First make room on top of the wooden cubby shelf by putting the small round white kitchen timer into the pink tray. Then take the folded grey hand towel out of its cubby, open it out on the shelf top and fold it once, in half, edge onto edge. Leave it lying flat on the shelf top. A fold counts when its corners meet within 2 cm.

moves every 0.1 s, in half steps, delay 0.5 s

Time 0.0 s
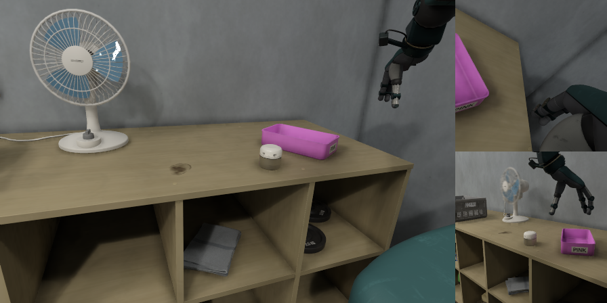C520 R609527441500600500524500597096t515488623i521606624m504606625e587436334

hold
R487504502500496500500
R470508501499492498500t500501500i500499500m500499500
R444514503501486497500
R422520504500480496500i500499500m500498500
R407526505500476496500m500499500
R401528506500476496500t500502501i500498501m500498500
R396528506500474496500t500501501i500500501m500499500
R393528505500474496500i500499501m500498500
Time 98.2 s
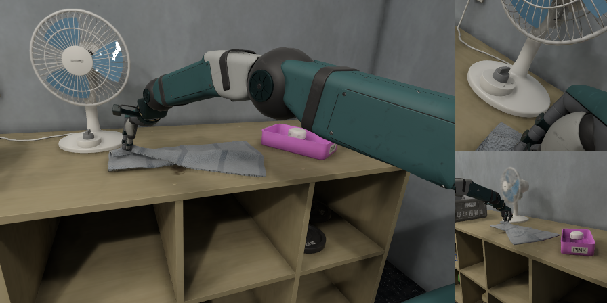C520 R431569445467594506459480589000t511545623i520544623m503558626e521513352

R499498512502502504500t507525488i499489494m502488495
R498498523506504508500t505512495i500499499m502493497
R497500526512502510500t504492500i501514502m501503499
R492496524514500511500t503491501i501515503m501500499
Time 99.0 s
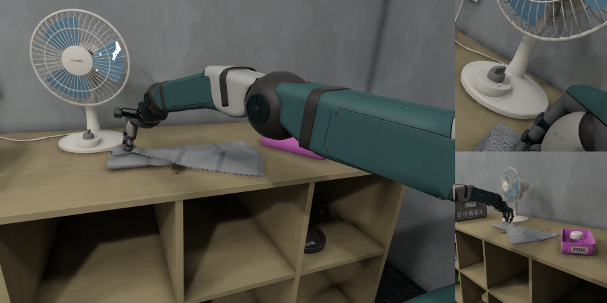C520 R430570449464593509461477589000t512545623i521545623m503558626e521519353

R494480512i500499500m500499500
R500460500i500499500
R518442491500502500500
R540442485496502497500i500501500m500501500
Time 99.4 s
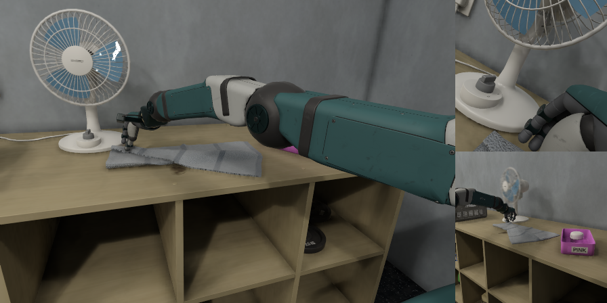C520 R428569454457588519463463586021t515529624i522564625m504565625e521522354

R569458478492506493500t500499500
R591480472488508490500
R602492468486508489500
R604494467486510489500t500499500i500501500m500501500
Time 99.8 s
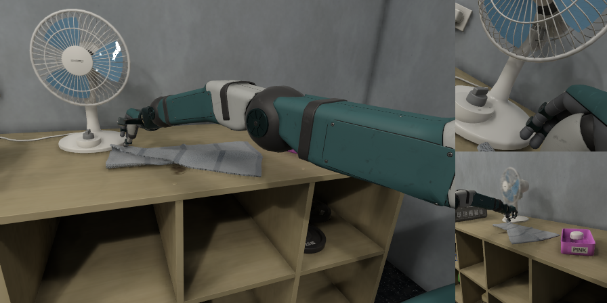C520 R427565457453584527465454581024t516527624i521566625m504566625e521521354

R605494469486510489500
R604494472484510490500t500499500i500502500m500502500
R604494472484510490500t500499500m500501500
R604494472484510490500t500498500m500501500
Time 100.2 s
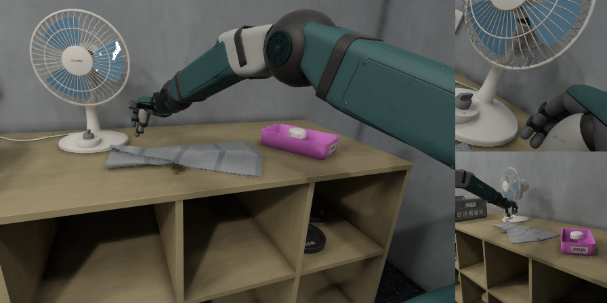C520 R440557452456586525466458584025t515527624i521567626m504567625e527495351

R606494471484512490500
R606494471484512490500i500501500m500501500
R604494472484512490500t500499500m500501500
R605494474484512490500t500499500i500501500m500502500
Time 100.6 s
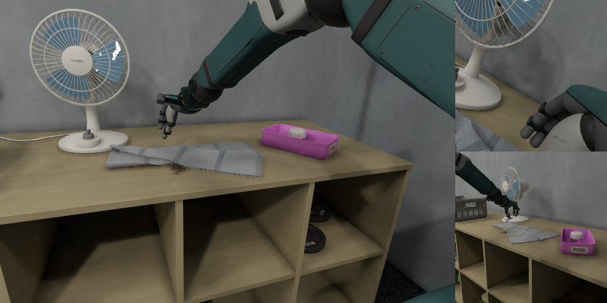C520 R461555446463591520470468590027t515526624i521568626m504568625e537477346

R605494474483514493500m500501500
R605494474483514493500t500498500i500501500m500501500
R604494472483514493500
R599494474486514494500i500501500m500501500
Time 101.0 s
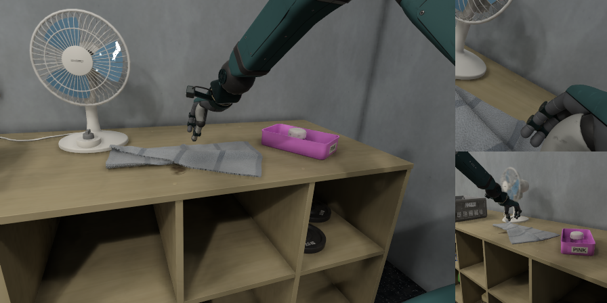C520 R482554439470594513476479595030t515524624i521569626m504569625e546466340

R580496481488512494500
R556498488489508496500
R531500496
R513500500497502499500
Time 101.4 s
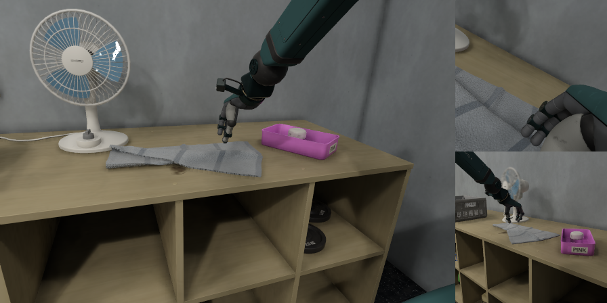C520 R503553432476597506484490598032t515523624i522570626m504571625e555458334

R505500502
hold
hold
hold
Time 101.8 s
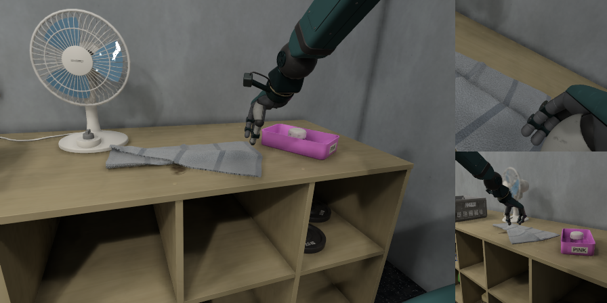C520 R520552427479598500492499600034t515522624i522571626m504571625e561454329

R496510502502504504500
R491522504504508509500
R486538509507512514500
R483548511507514519500
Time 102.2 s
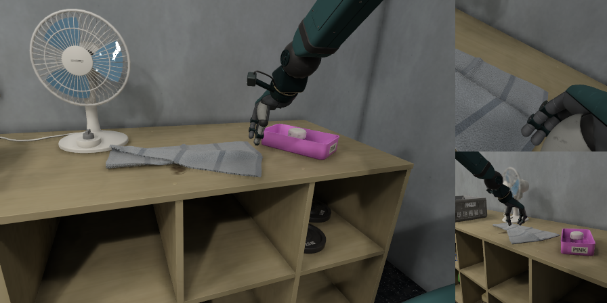C520 R521552427480598499493500600034t515522624i522571626m504571625e562453329

R481556511507516519500
R482558509507514519500t500501500i500499500
R489554505m500499500
R495546503503504505500
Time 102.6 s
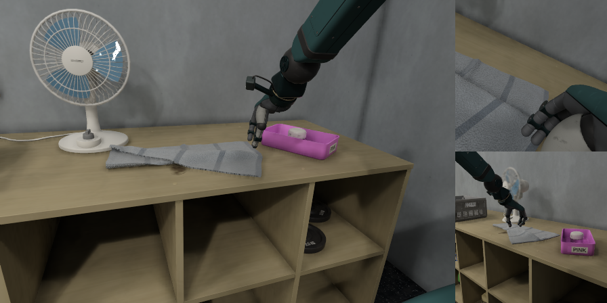C520 R520555428475597501497498600034t515522624i522571626m504572625e561454330

R498536501
R500530500
R500518500
hold
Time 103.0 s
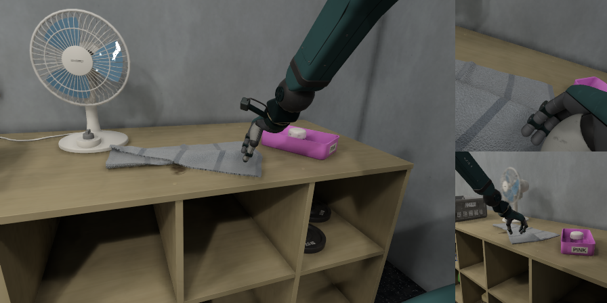C520 R516566430464593509508494600034t515522624i522571626m504572625e558459336

hold
Rm500501500
R500502500t500504500i500496500m500496500
hold
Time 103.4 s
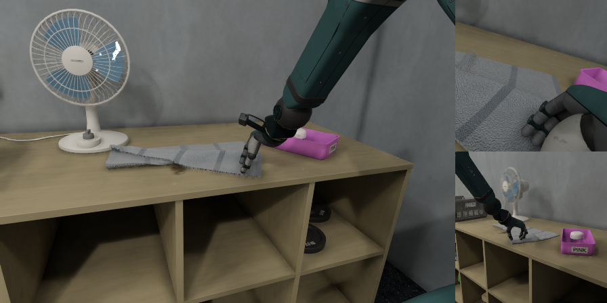C520 R516573431463592510508493599032t515523624i522570626m504570625e557463341

R501502502503500501500t500504500i500494500m500496500
R502502504t500504500m500496500
Rt500504500i500495500m500496500
R502502504m500496500
R500502504t499504500i500495500m500496500
R500504504t499504500m500496500
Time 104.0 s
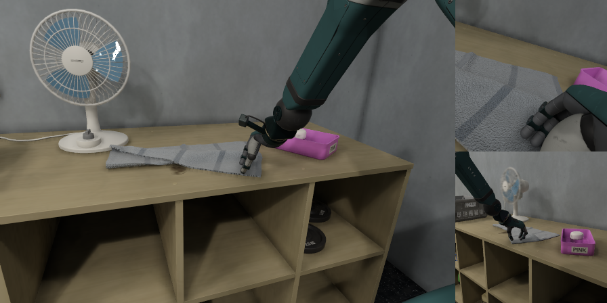C520 R516573431463592510508493599027t515526624i522567626m504568625e556463341

Rt499504500i500494499m500496500
R502504504500500500500t500504500i500494500m500496501
Rt500504500i500495500m500496501
R502504504t500504500i500495500m500496500
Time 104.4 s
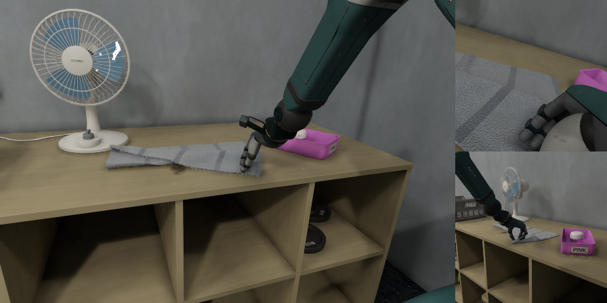C520 R516573432462592511508491599018t516530624i522562626m504564625e557463342

Rt500505500i500494499m500495500
Rt500505500i500494499m500495500
R500502500498502501500t500506499i499494498m500498500
R499492507t500505499i499496499
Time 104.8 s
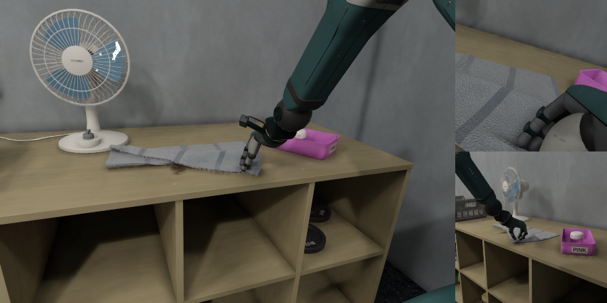C520 R516573432462592512509491599008t515534624i522556625m504559625e557464342

R499480516t501515495i498490496m500496498
R499464525t502526489i498483492m500492496
R500456527500502500500t504533484i497477489m500489495
R501458524
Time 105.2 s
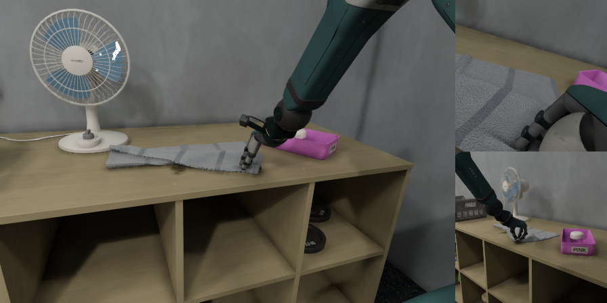C520 R516573433463592512509491599002t515537625i522552626m504555625e557464342

R501468520
R501480511t505532484
R500492504i497478489
hold
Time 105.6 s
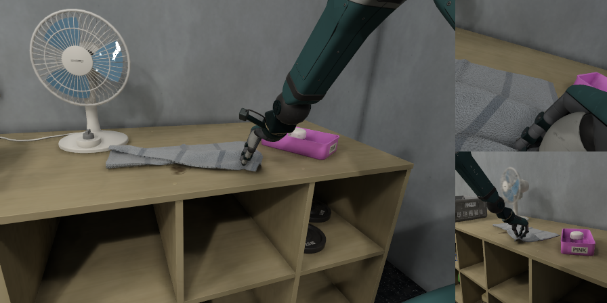C520 R516570436462592511510492599000t514538625i520551626m504553625e557463342

hold
R500488513502496495500
R499474530501490488500
R496460546500484482500
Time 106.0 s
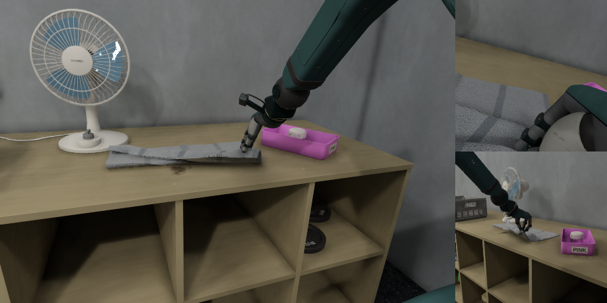C520 R516563440463592512510492599000t515539625i521550626m503551625e558462341

R495450558500480478500
R495452567501478475500
R495466571500476473500
R494498574500476473500
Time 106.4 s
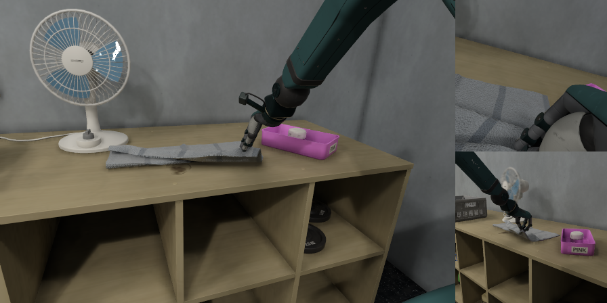C520 R516562441463592512509491599000t515539624i522550626m503551625e558462341

R496528573501476475500
R496550571502476477500
R495556567500476478500
R496558564500482482500
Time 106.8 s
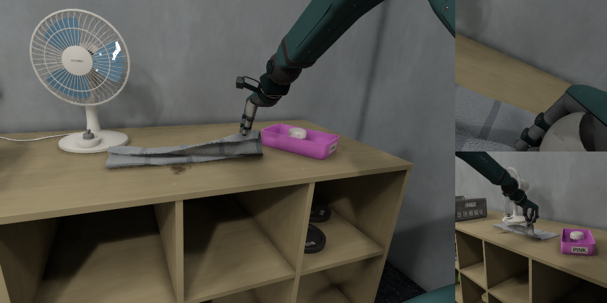C520 R515553452477597508495491599000t515539624i522550626m503551624e557466345

R497554559501488488500
R499544549502494495500
R498532537
R499518521
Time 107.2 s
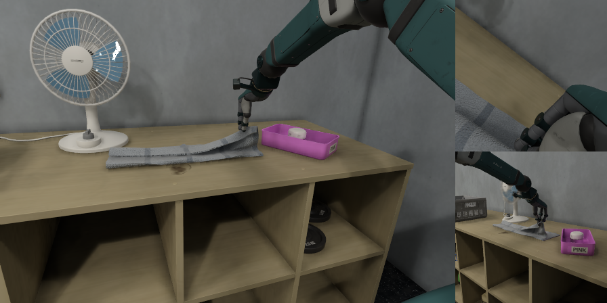C520 R515557467494600505476494597000t515539624i522550626m503551624e554480357

hold
hold
hold
R498500505504502503500
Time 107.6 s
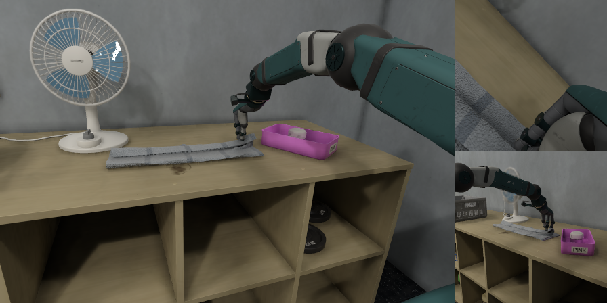C520 R515568479503600504466497594000t515539624i522550626m503551624e552503367

R496502511504504505500t503526489i497483492m501495497
R496502515504504505500t501510495i499497497m501503499
R494502519506502504500t500499499i499505499m501506500
R492500520511500504500t500490500i499513500m501512501
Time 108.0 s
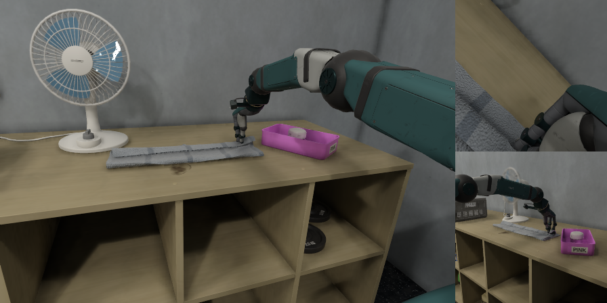C520 R515570481503600504466497594000t515539624i522550626m503551624e552509369

R491498522515500504500t500492501i499509500m500508501
R492498524516500506500t500488501i499512500m500509501
R490498525518500505500t500494500i500505500
R490498525518500505500m500503500
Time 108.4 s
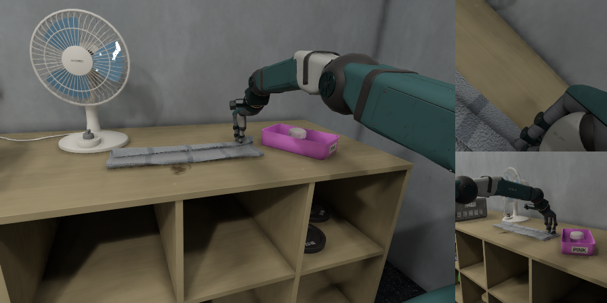C520 R514570483501600507468494595000t515540624i523551626m504552624e552512369

R490498525516500506500
R491498527516500506500
R492496524516500506500
R495478513511500504500
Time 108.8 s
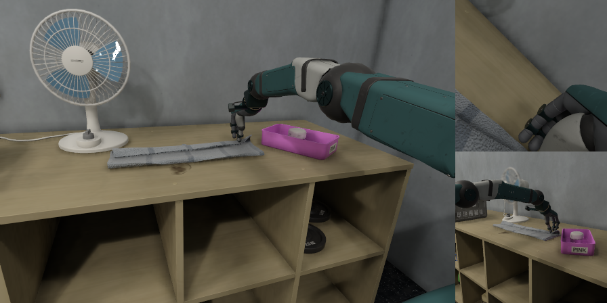C520 R512570488498599516469485594017t515531624i521563625m504563625e551515370

R498460501505500502500
R494444483498500501500
R488440466494500501500t500499500i500501500m500501500
R476452441487498502500
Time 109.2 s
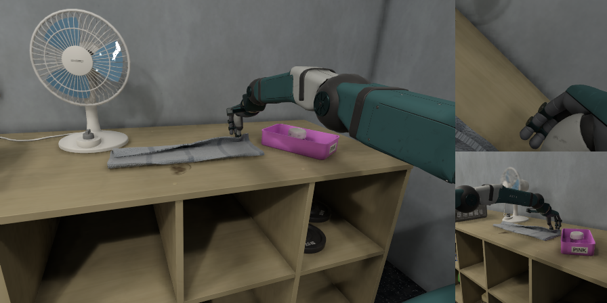C520 R510570494494596527469473591024t515527624i521566625m504566625e551520370

R465470419482498500500t500498500i500502500m500501500
R459480406478496500500m500501500
R459482406478496500500m500502500
R459482406478498500500i500501500
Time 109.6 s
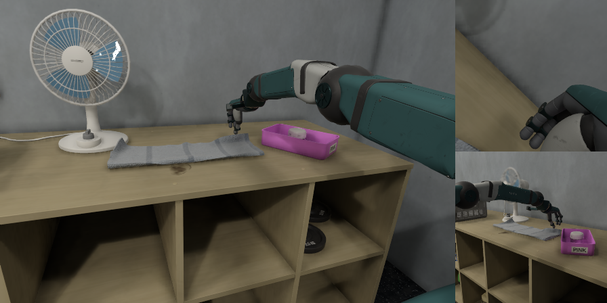C520 R509563494492595531470468590024t515527624i521566625m504566625e551513369

R457480407478498500500t500498500i500502500
R456482410477496498500m500501500
R459484415479496497500
R467488432483496497500
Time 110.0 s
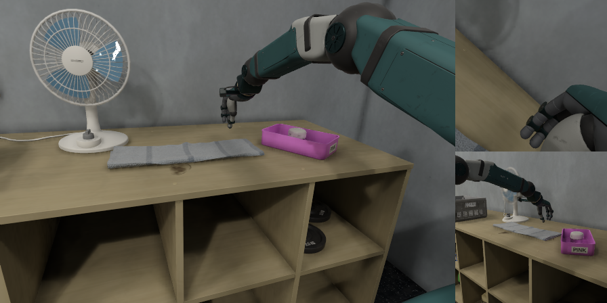C520 R502555479491597521468478592027t515526624i521568625m504567625e549492362

R476490451488498499500
R485496474
R493498490
hold
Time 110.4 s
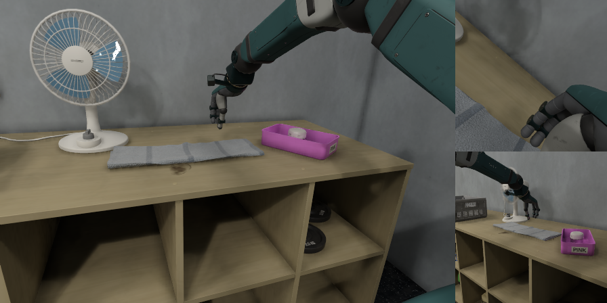C520 R494551460491599506466491594030t515524624i521570625m504569625e547479353

hold
R479504494498500501500
R457506490497500504500
R430510485497500508500
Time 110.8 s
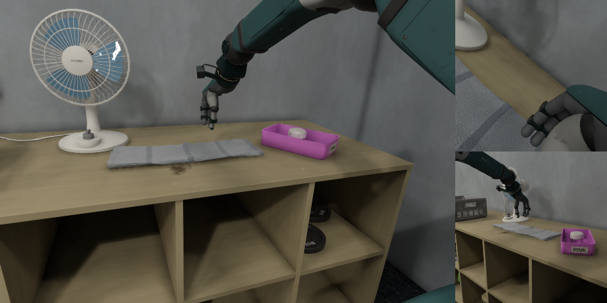C520 R489549449492600498465499594031t515524624i521570625m504570625e546474348

R413510482498500510500
R401512479498498510500
R397514476496498511500
R395514475496500511500
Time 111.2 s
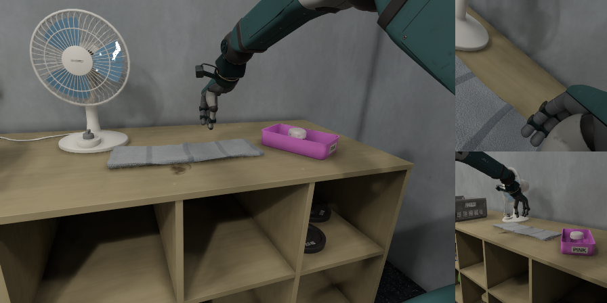C520 R488550448492600497465500594031t515524624i521570625m504570625e545474348

R395512475497500512500
R397512476497502512500
R405512477496502511500
R424510481495502509500
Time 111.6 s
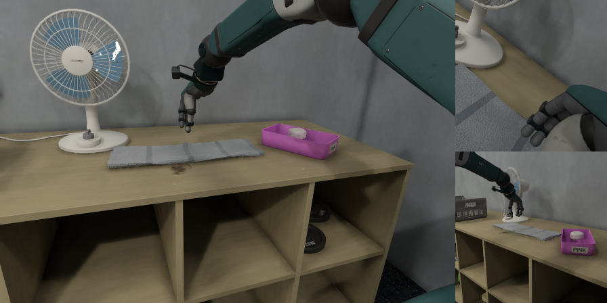C520 R471552445486599495464500593031t515524624i521570625m504570625e538480349

R445508487
R470502492500500504500
hold
hold
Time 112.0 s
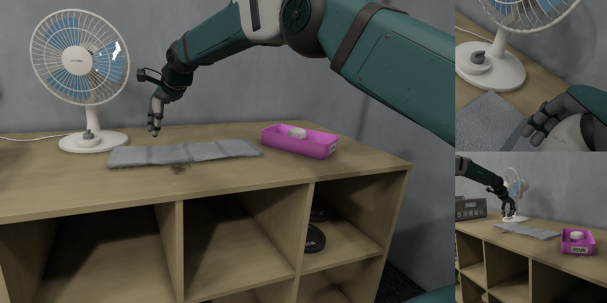C520 R450554440478597492464500593031t515524624i521570625m504570625e529490349

hold
R491508509506498504500
R482518518513498509500
R469532528520496515500
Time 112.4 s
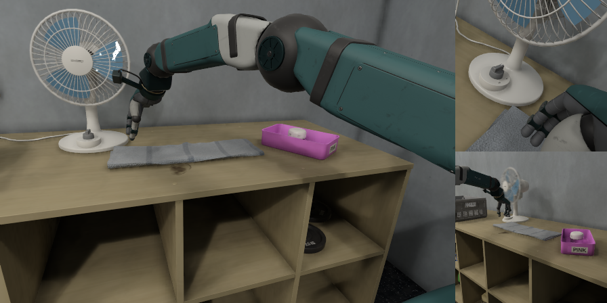C520 R438556437474596490465500594031t515524624i521570625m504570625e523500350

R463538534527496518500
R464544531527496518500
R472544525523496515500
R483544515
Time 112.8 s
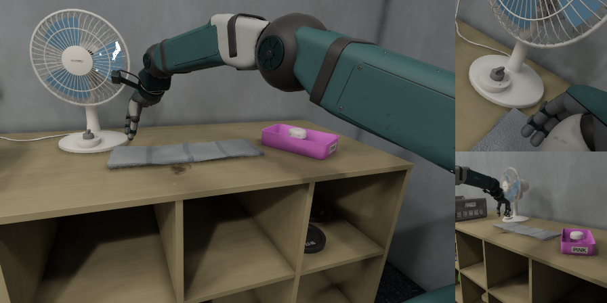C520 R437556438473596492464498593031t515524624i521570625m504570625e523500350

R494540505
R498524492501500502500
R498510481500500504500
R497500475
